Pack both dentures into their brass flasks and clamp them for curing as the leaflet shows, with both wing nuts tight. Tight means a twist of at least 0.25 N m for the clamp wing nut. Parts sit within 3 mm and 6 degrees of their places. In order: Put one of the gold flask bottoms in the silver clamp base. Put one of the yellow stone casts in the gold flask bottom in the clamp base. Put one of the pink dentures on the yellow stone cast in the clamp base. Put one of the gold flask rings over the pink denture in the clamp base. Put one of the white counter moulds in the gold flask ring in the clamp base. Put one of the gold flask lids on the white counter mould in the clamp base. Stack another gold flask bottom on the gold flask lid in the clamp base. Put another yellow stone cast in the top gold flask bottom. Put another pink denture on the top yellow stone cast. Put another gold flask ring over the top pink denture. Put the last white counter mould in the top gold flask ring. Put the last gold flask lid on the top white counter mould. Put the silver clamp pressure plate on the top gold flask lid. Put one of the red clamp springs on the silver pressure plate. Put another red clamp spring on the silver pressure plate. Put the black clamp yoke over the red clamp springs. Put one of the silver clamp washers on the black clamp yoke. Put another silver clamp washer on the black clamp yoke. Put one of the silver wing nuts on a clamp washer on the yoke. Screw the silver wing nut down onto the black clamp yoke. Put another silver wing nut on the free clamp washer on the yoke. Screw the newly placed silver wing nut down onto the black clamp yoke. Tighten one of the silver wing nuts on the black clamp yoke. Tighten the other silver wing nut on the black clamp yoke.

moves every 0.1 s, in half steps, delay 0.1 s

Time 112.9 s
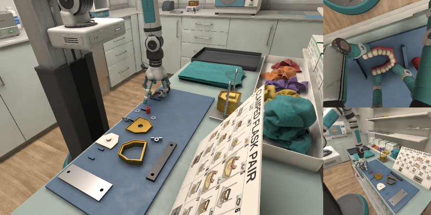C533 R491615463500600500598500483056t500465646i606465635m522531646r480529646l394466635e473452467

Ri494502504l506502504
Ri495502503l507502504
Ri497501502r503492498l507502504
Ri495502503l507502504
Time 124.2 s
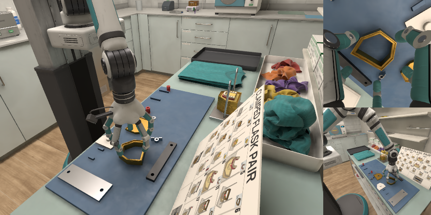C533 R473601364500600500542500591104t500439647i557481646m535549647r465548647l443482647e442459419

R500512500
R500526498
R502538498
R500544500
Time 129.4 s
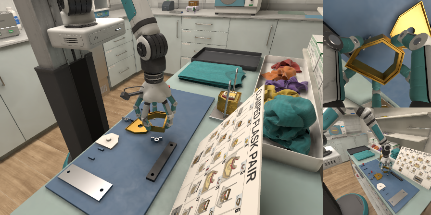C533 R495597388499600500550501587085t500450646i548484646m530540646r469540646l451486646e454453433

R579476593502510500500
R577478593502510500500
R579476593502510500500
R577476593502510500500
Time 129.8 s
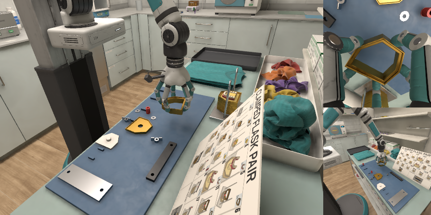C533 R512593408500600500556500583085t500450646i548484646m530540646r469540646l451486646e461450445

R577478593500510498500
R578478591500508498500m475478489
R583478584502508500500
R593484562502510500500
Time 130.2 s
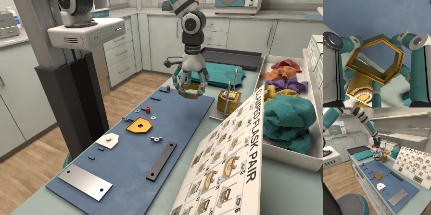C533 R530589428500600499562501579085t500450646i548484646m530540646r469540646l451486646e468450456

R604490535502512500500
R609498496502512500500
R607504465502510498500
R591508454500508498500
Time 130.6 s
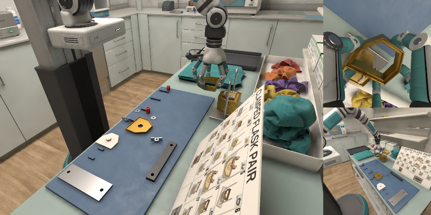C533 R552588436499600500568501573085t500450646i548484646m530540646r469540646l451486646e478460460

R574506460500506498500
R549502470500504498500
R529498480500504498500
R510496490
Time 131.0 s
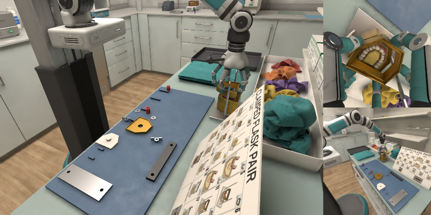C533 R569590428499600500572501570085t500450646i548484646m530540646r469540646l451486646e485476457

R501496496
hold
R498496498500500498500
hold
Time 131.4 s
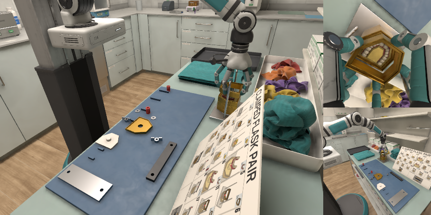C533 R570590427499600500572500569085t500450646i548484646m530540646r469540646l451486646e486478456

hold
hold
Ri468510489m474479490l533491491
hold
R495494497
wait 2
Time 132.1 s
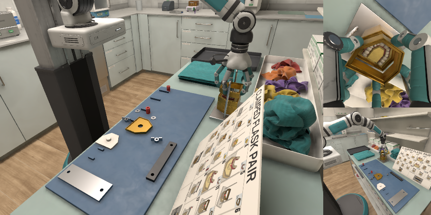C533 R570590427500600500572500569085t500450646i548484646m530540646r469540646l451486646e486478456

R498496500
hold
R498500500497500494500
R496506501493500485500
R494510501493500483500
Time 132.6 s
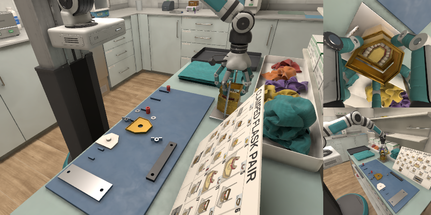C533 R570591427503600498572499569085t500450646i548484646m530541646r469540646l451486646e485477456

R496510499
R496508499
R492504501
R492498501501500504500
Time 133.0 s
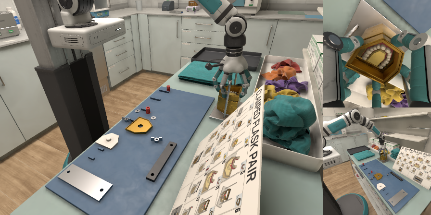C533 R570594427509600496572497569085t500450646i548484646m530541646r469540646l451486646e484474457

R496498501504500509500
R500502500506500511500i467511487m473479489
R500502498506500511500
R500500498505500507500i468510488
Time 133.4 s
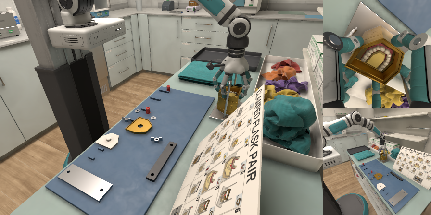C533 R570595427502600499572499569085t500450646i548484646m530541646r468540646l450486646e485477456

R500498498
R500498498
hold
Ri469510489m474479490
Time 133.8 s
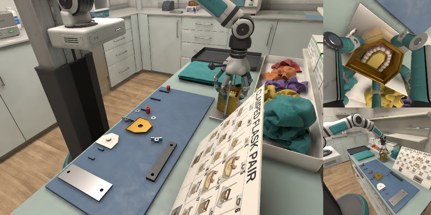C533 R570595427500600500572500569085t500450646i548484646m530541646r468541646l450486646e486481456

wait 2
Rt500511498i483505496m488488497r517493497l518496497
Rt500499500i499500500m500499500r500500501l501500500
Ri501500500m500501500r500501500l499500500
Rr500501500l499499500
R498498498t500500499m499501500r500501500
R498496500t500499500i501500500m500501500r500501500l500499500
R498486500t500495500i504499500m502504500r498505500l496497500
R498476500t500492501i507498500m504507500r497508500l493495500
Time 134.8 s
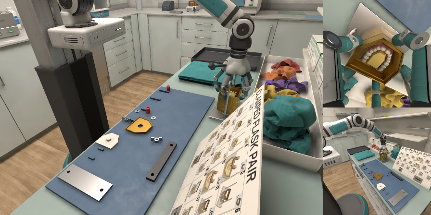C533 R570595427500600500572500569090t500447646i551484646m532543647r466542647l448486646e486481456

R498470498i506498500m503506500r498507500l494495500
R498470498t500497500i503499500m502503500r500503500l497497500
R498460498l500499500
R496454501
